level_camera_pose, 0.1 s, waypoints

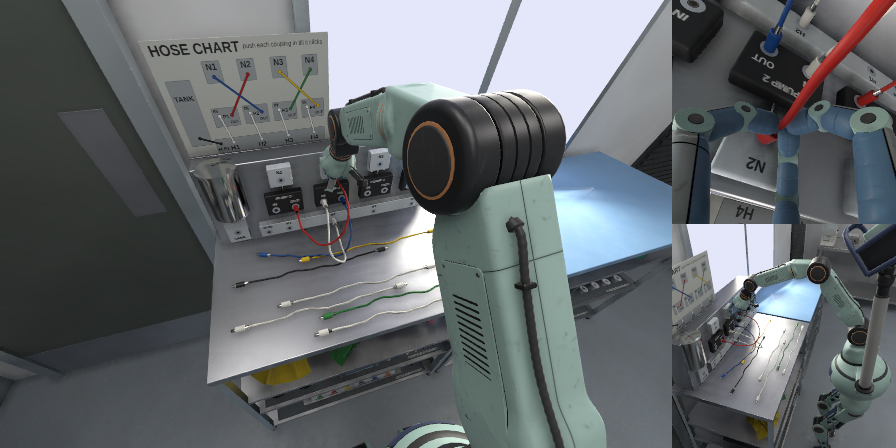R -9 450 648, -14 87 47, -96 0 -27, 4, tips 0 -13 132, 11 4 131, 0 5 131. Base. Head -15 45. Camera 696, 0 70 71, 100 0 0
R498612412486587547404500473004t500500500i500500500m500500500 B500500500 E500500

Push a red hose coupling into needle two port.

R497613415486587548404500472000t500507496i491497496m504493495 E499500
